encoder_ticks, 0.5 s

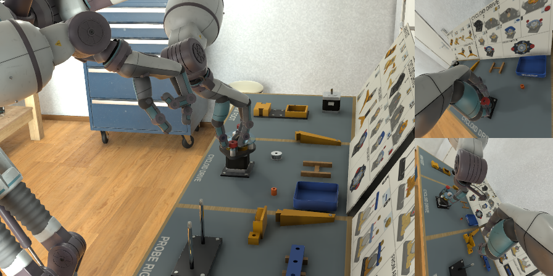R joints 86 86 -48 130 78 -52 3, 615 -334 259, 32 -6 -95, 73 65 20, 11, tips 22 36 153, 23 81 155, 9 54 92. L joints 135 10 -116 104 78 -91 139, 680 -66 113, 0 0 -100, -69 -73 0, 21, tips 22 -36 153, 34 -77 155, 9 -77 155. Torso joints 441. Base. Camera 950 -1467 691, -21 90 -37, 98 22 -4
3027,3023,1501,3528,2938,1455,2083,11,22,36,153,23,81,155,9,54,92,3589,2163,725,3234,2931,1010,3631,21,22,-36,153,34,-77,155,9,-77,155,441,0,0,2048

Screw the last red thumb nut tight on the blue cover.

3028,3021,1502,3529,2937,1453,2085,12,22,35,153,23,80,155,8,54,93,3608,2230,705,3319,2794,1160,3412,2,23,-48,150,33,-70,153,8,-72,152,441,0,0,2048
